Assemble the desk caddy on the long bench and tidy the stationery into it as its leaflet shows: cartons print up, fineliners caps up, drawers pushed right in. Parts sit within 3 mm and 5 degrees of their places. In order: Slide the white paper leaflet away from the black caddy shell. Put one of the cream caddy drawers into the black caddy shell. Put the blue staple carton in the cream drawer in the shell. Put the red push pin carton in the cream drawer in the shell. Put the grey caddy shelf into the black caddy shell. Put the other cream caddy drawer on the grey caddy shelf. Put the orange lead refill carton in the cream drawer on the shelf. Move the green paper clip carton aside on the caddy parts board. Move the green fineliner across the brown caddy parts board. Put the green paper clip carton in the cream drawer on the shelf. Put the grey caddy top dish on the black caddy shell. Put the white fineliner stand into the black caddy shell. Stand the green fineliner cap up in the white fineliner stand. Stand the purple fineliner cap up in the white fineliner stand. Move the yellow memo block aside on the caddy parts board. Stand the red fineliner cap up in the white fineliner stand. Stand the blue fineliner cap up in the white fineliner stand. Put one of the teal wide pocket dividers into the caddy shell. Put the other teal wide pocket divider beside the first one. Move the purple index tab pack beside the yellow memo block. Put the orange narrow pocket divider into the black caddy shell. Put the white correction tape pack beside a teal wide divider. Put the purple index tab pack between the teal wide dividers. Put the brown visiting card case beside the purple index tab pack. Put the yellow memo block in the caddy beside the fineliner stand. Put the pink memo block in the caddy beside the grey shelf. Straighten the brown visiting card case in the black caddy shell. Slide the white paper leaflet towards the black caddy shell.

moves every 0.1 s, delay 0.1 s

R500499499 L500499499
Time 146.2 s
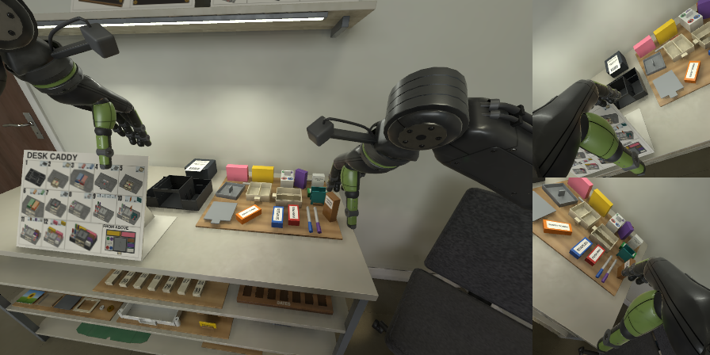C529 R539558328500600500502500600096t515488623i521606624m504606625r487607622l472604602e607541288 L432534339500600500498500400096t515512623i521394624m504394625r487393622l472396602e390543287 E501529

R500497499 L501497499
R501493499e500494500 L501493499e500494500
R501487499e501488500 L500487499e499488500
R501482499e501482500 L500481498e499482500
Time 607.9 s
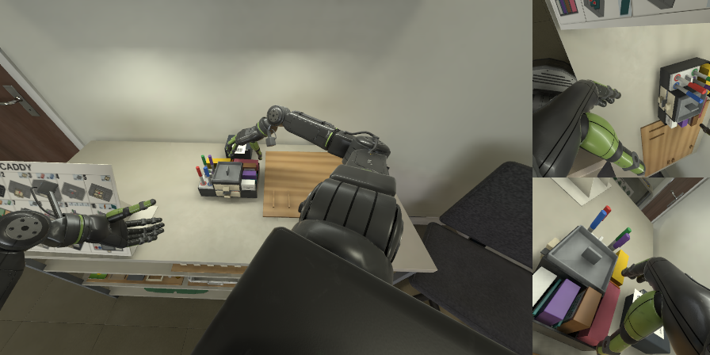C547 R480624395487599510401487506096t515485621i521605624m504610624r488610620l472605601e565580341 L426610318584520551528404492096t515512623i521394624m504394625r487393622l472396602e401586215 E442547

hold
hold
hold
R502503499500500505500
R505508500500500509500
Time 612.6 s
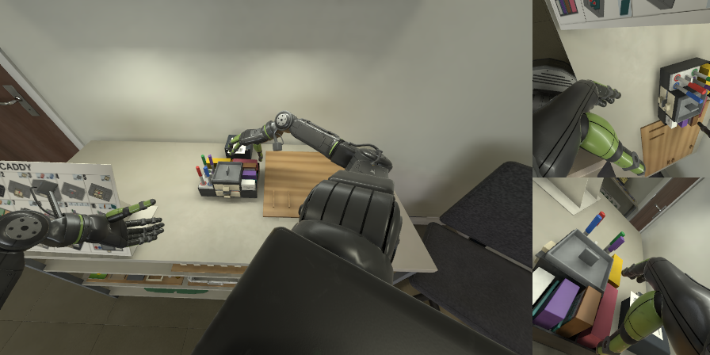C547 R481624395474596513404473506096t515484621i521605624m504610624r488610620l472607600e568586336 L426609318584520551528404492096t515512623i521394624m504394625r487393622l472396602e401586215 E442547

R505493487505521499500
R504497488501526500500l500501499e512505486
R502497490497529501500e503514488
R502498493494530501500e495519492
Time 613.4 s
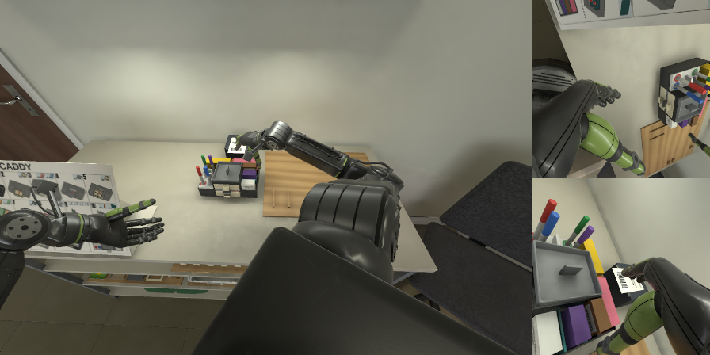C547 R484619388492597521437478575096t515484621i521605624m504610624r488610620l472607600e570595328 L426609319584520551528404492096t515512623i521394624m504394625r487393622l472396602e401586215 E442547

R501498496490529500500
R501498497490527500500
R501499497491526499500l500501499
R501498497493523499500
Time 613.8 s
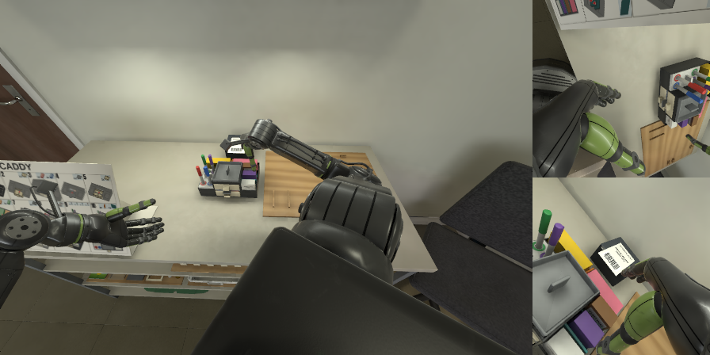C547 R485619387498600509475491596096t515484621i521605624m504610624r488610620l471608600e559598334 L426609319584520551528404492096t515512623i521394624m504394625r487393622l472396602e401586215 E442547

R501498498494518499500
R502499498495513499500l499503498
R501499498497510500500
R501498498
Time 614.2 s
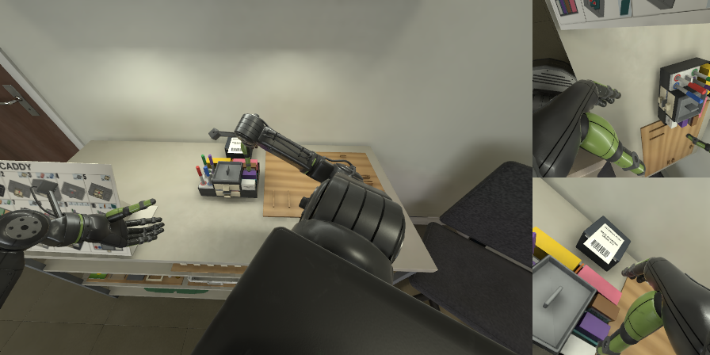C547 R485619386500600501500499600096t515484621i521605624m504610624r488610620l472606601e552599336 L426609319584520551528404492096t515512623i521394624m504394625r487393622l472396602e402586215 E442547

R501498498500501500500l500502499
hold
R500499499
Rl500499500
Rr500499500
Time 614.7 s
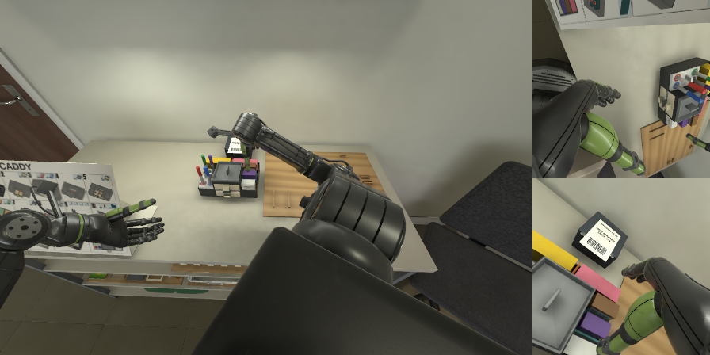C547 R485619386500600500503500600096t515484621i521606624m504610624r488610620l472609599e552600336 L426609318584520551528404492096t515512623i521394624m504394625r487393622l472396602e401586215 E442547

Rt500501501i501502499m501499500r500480501l501491504
Rt500502502i502501500m502498501r500448489l503463507
Rt500503502i503501500m502497502r502435460l507437487
Rr503456450l506443460
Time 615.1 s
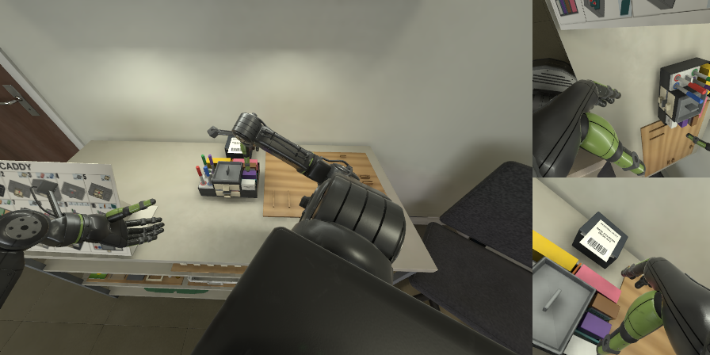C547 R485619386500600500503500600096t515485622i522604625m505609624r487585620l473594605e552600336 L426609318584520551528404492096t515512623i521394624m504394625r487393622l472396602e402586215 E442547

Rr502482462l505471455
Rr501498485l501494475
hold
Rt500511501i500495501m500494499r500500496l500501496
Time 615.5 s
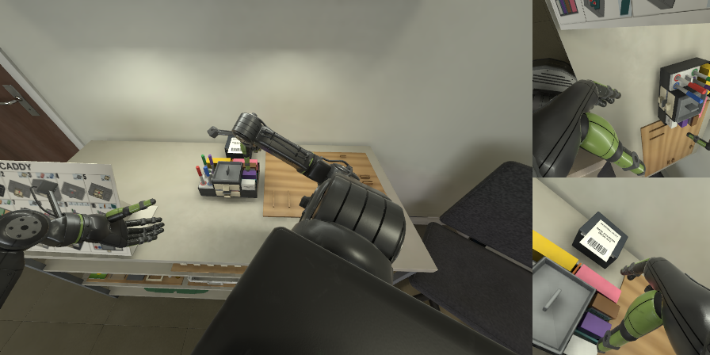C547 R485619386500600500503500600096t515488623i524606624m506607626r490540570l478538563e552600336 L426609318584520551528404492096t515512623i521394624m504394625r487393622l472396602e402586215 E442547

R500501498t500517501i500488501m500488499r500500496
R499504498t500515501i500486501m500488500
R499506498t500513500i500488500m500487500
R499506498t500514500i500489500m500487500
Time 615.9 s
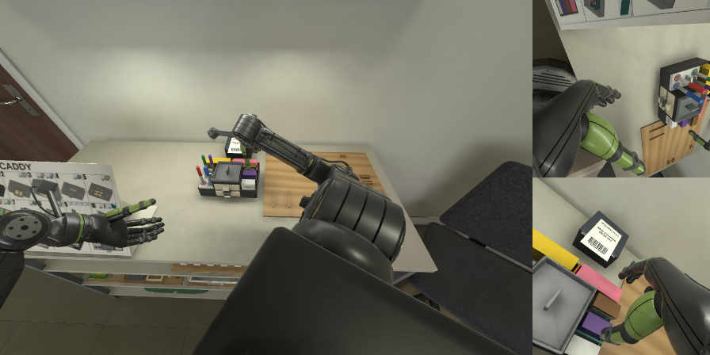C547 R485620386500600500503500600078t515503624i524594626m506596625r490540566l478539559e552600336 L426609319584520551528404492096t515512623i521394624m504394625r487393622l472396602e402586215 E442547

R500507498t500514500i500489500m500488500
R501508498t500512500i500489500m500488500
R501509499t500503500i500488500m500488500
R500508499t500502500i500495500m500495500
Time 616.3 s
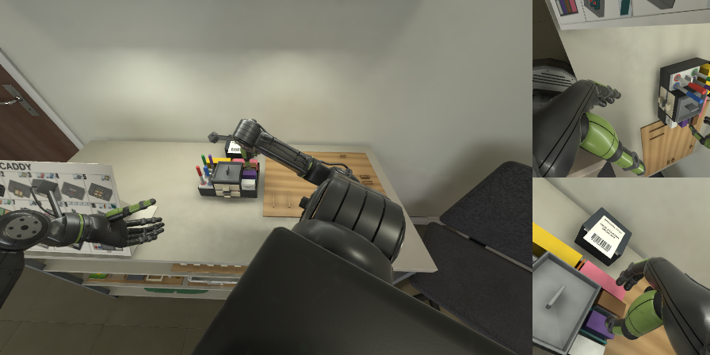C547 R485625386500600500503500600045t515519624i524579626m506579625r490540566l478539559e552602334 L426609319584520551528404492096t515512623i521394624m504394625r487393622l472396602e402586215 E442547

R499507499t500502500i500495500m500495500
R499505499t500499500i500499500m501500500
Rt500505499i499495499m500496499r500500499
Rt499500500i500499500m500500501r500501500
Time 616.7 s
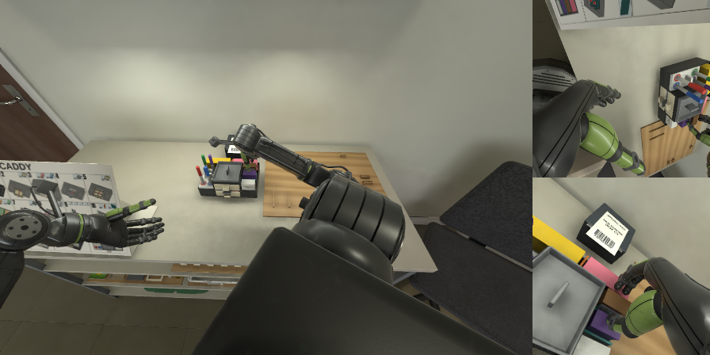C547 R484628386500600500503500600038t515520624i524573626m506573625r490540566l478539559e552603333 L426609319584520551528404492096t515512623i521394624m504394625r487393622l472396602e402586215 E442547

Rt500509498i500495499m500496499r500500499l501500499
Rt501517496i499492498m500492498r500500497l501500497
Rt500503500i500496500m500495500r500500501l500500501
Rt500499502i500501501m500497501r500500501
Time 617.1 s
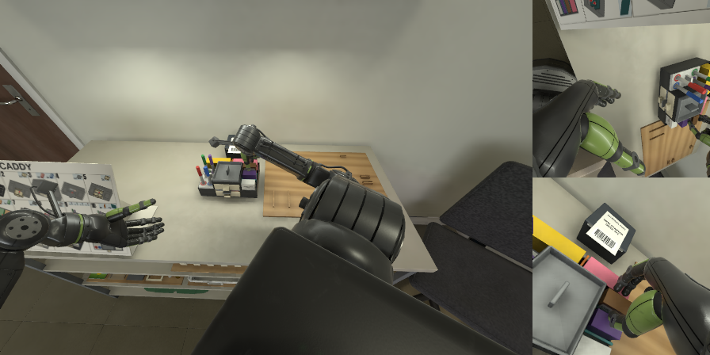C547 R484628386500600500503500600025t515529623i523567624m506569624r490540565l479539558e552603333 L426609319584520551528404492096t515512623i521394624m504394625r487393622l472396602e402586215 E442547

R501498498t500497502m500502501l500500502
Rt501505499i500498499m500498499r500500498l500500499
Rt501508498i500495499m500496499r500500497l501500497
Rr500500497
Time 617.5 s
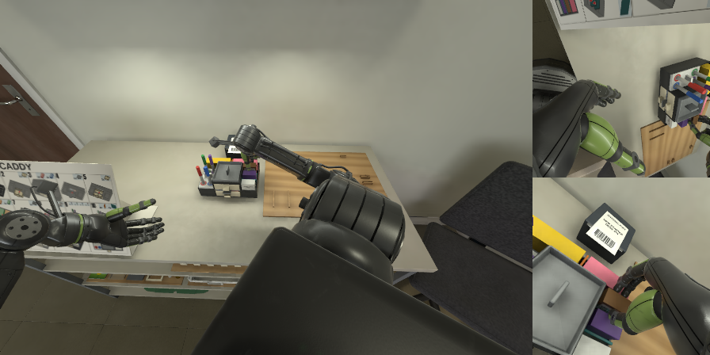C547 R484628386500600500503500600025t515528624i523568625m506568625r490540565l479539559e552603333 L426609319584520551528404492096t515512623i521394624m504394625r487393622l472396602e402586215 E442547

Rt500506499r500500497l501501497
Rr500500497
Rr500500497l500500498
Rt500507498i499496499m500496499r500500497l500500498
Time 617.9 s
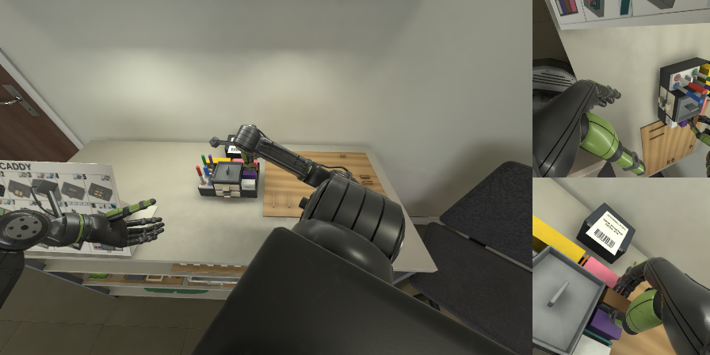C547 R484628386500600500503500600022t515529624i524566625m506566625r490540561l479540556e552603333 L426609319584520551528404492096t515512623i521394624m504394625r487393622l472396602e402586215 E442547

Rl500500498
Rr500501497l500501498
hold
R501497499
R501496499r499501499l500501498
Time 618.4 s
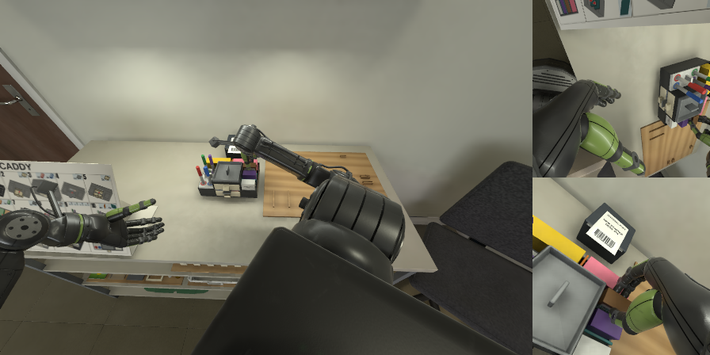C547 R484628386500600500503500600021t515530624i523566625m507566625r491541557l479541553e552603333 L426609319584520551528404492096t515512623i521394624m504394625r487393622l472396602e402586215 E442547

R502496500
R502497500
R502499499r500502499
R501500499
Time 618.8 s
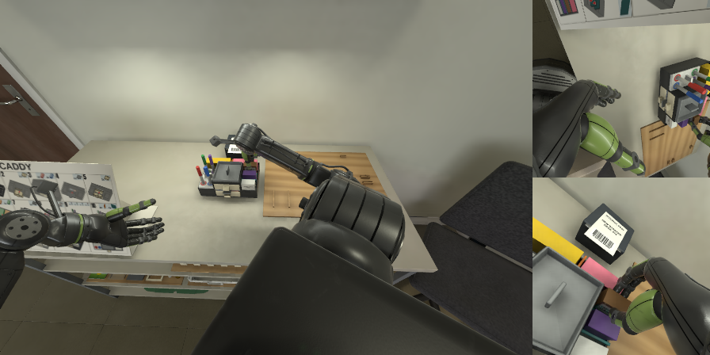C547 R485627386500600500503500600021t515530624i523566625m507566625r490541556l478542551e553602333 L426609318584520551528404492096t515512623i521394624m504394625r487393622l472396602e402586215 E442547

R500500499
hold
hold
hold
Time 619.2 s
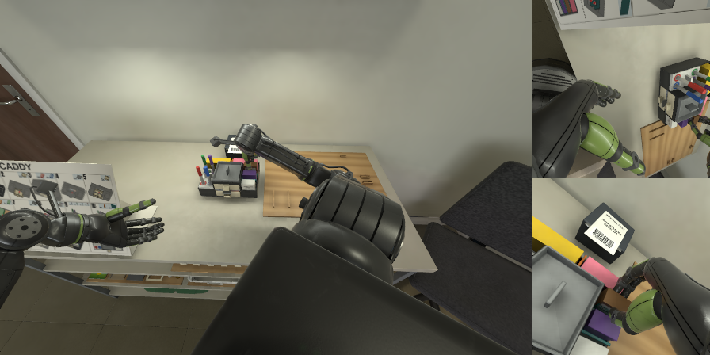C547 R485628386500600500503500600021t515530624i523566625m507566625r490543556l478542551e553602333 L426609318584520551528404492096t515512623i521394624m504394625r487393622l472396602e402586215 E442547

Rt500503500i500498500m500498500
Rt501500500i500499500m500499500
Rt500498500i500502500m500502500
Rt500497500i500504500m500504500
hold
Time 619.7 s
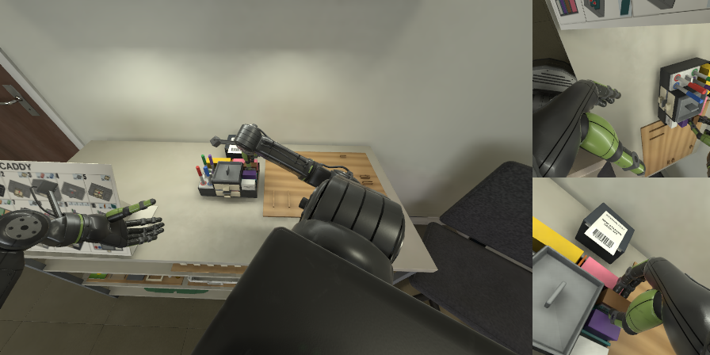C547 R485628386500600500503500600024t516528624i523566625m507566625r490543556l478542551e553602333 L426609318584520551528404492096t515512623i521394624m504394625r487393622l472396602e402586215 E442547

Ri500501500
Rt500498500i500501500m500501500r500498502l500499502
Rt500498500m500501500r500499504l500499503
R500493498t500498500r500497504l501498506
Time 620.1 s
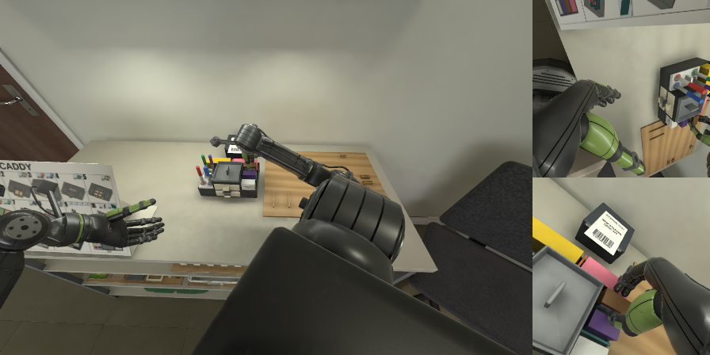C547 R485628386500600500503500600030t515525624i523570625m507570625r490542558l478541552e553602333 L426609319584520551528404492096t515512623i521394624m504394625r487393622l472396602e402586215 E442547

R500483498t500498500i500501500r500499506l500500504
R499475498r500499503l500500502e496490510
R499473499r500500502l500500502
R500479499r500500502
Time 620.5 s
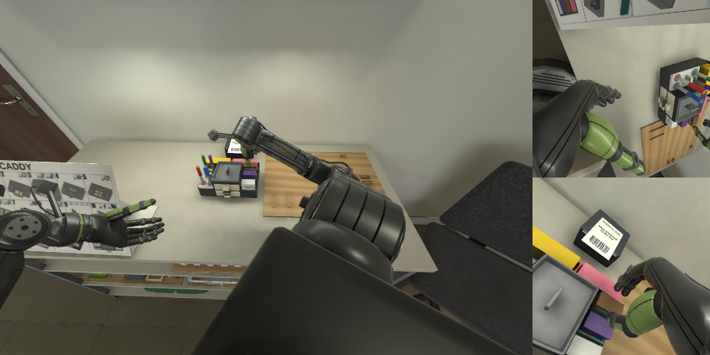C547 R485620386500600500503500600033t515523624i523571625m507571625r490540562l478540556e552600335 L426609319584520551528404492096t515512623i521394624m504394625r487393622l472396602e402586215 E442547

R500489499
Rr500500502l500500502
Rr500500502
hold
Rl501499501
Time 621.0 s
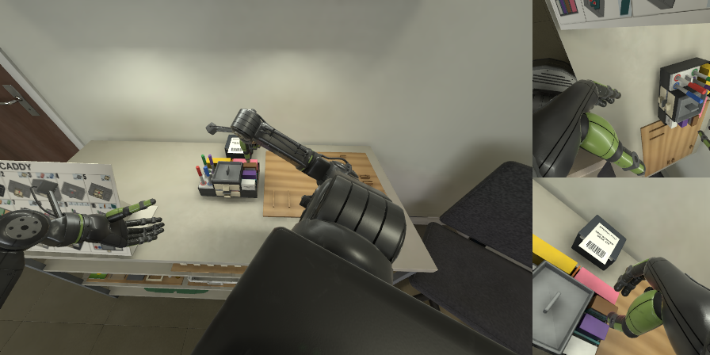C547 R485617386500600500503500600033t515523624i523571625m507571625r490540566l478540559e551598337 L426609319584520551528404492096t515512623i521394624m504394625r487393622l472396602e402586215 E442547

R500497499500499499500t500493500i500506500m500506500 L499499496
R496487499502495496500t500491500i500509500m500509500 L494497484
R491477499504489493500 L487495471
R486476498506484489500 L481494464
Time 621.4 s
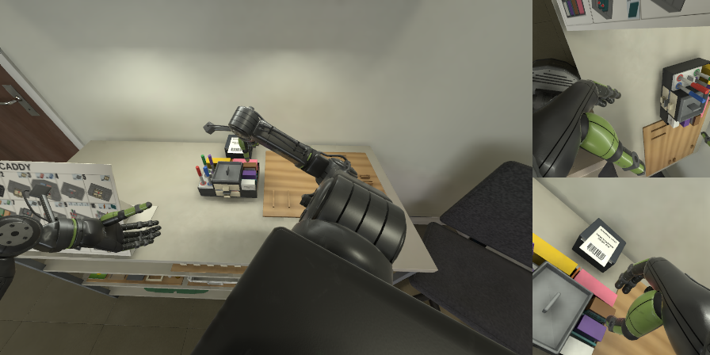C547 R483613386504600502497498600046t515517624i523577625m507577626r490540566l479539560e550597338 L424609314584520551528404492096t515512623i521394624m504394625r487393622l472396602e400586212 E442547

R483480497507480485500 L478493461
R481489498509478483500 L480492461e491496467
R480497498510476482500 L481492460e492495465
R480500498510476482500 L482493458e494496465
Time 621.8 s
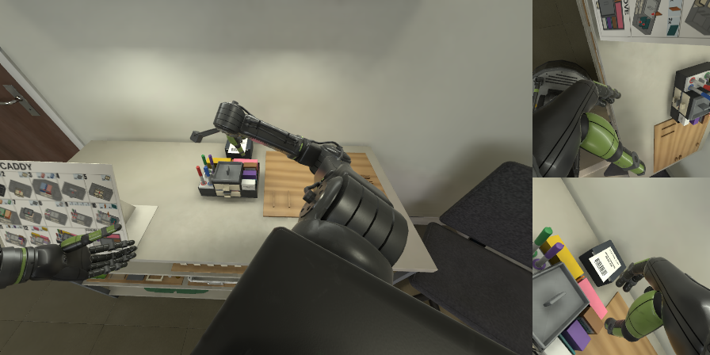C547 R475607387527594521461491591050t515514624i523579625m507580626r490540566l479539560e544589346 L414606296583520552528404492096t515512623i521394624m504394625r487393622l472396602e395586193 E442547

R480500498510477483500 L482495457
R480500497510477483500 L481494458
R479500496510476482500 L481493459
R479500496511477481500 L480493460
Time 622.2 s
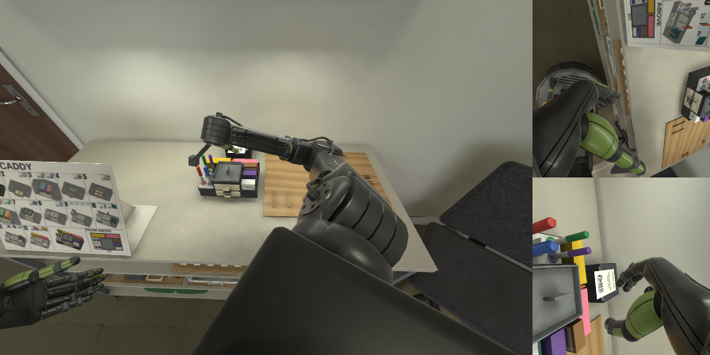C547 R468607387539581544432493573050t515514624i523580625m507580626r490540566l479539560e541588348 L406604280583520552528404492096t515512623i521394624m504394625r487393622l472396602e395585181 E442547

R479501495511478481500 L480494459
R479501494512478481500 L481494459
R479501493513478481500 L484494462
R479501493513479482500 L487494468
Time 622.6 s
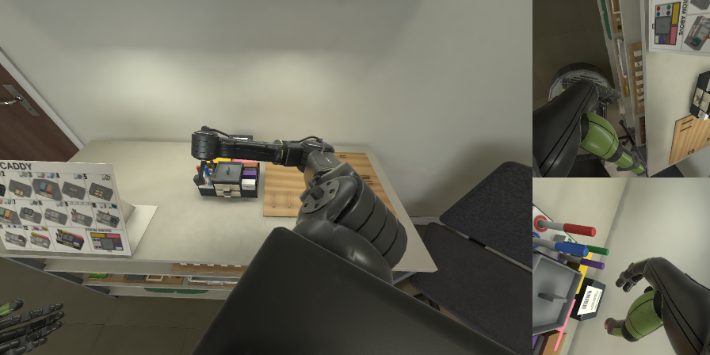C547 R458607387541559570411507546050t515514624i523580625m507580626r490540566l479539560e536587349 L398601262583520551528404492096t515512623i521394624m504394625r487393622l472396602e396582167 E442547

R479502493514480482500 L490495476
R479502493515481481500 L494497487
R479501492515481481500
R479502491516481481500
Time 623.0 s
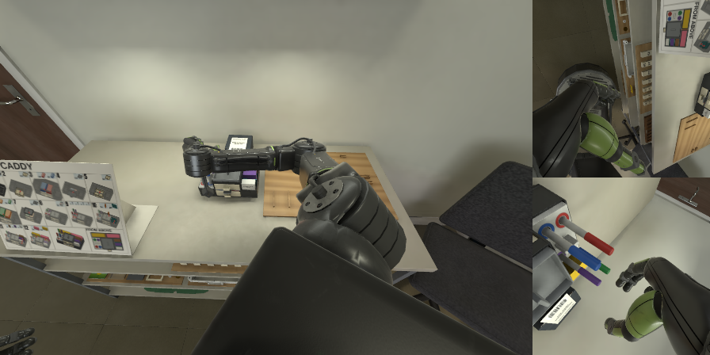C547 R448607385529530591406527521050t515514624i523580625m507580626r490540566l479539560e531588349 L394600254584520551528404491096t515512623i521394624m504394625r487393622l472396602e397580160 E442547

R479503490517481481500
R479502489517482481500
R480500488518483481500
R480501487518483481500
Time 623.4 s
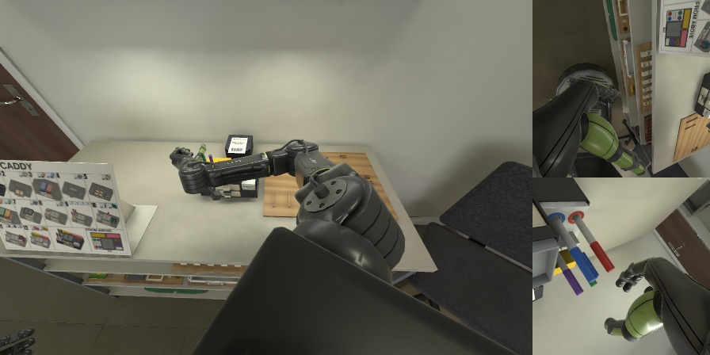C547 R438607381507500600414551506050t515514624i523580625m507580626r490540566l479539560e527589349 L394600254584520551528404492096t515512623i521394624m504394625r487393622l472396602e397580160 E442547

R480503486519483482500
R481502484520483482500e492497501
R482500482520484482500
R483498481520484483500
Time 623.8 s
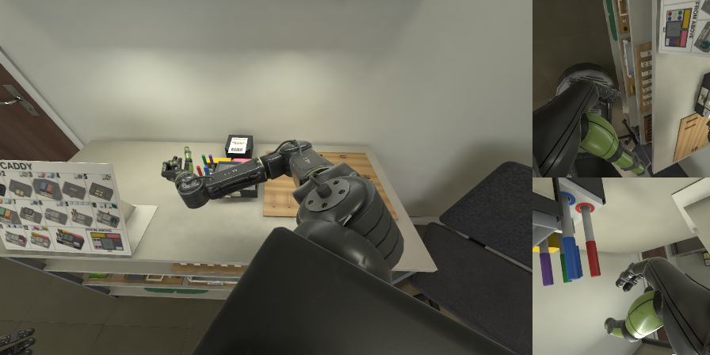C547 R426607373473470591434575505050t515514624i523580625m507580626r490540566l479539560e523588349 L394600254584520551528404492096t515512623i521394624m504394625r487393622l472396602e397580160 E442547

R484499480521485483500
R485500479522485484500
R486501478523485484500
R488500478523486484500
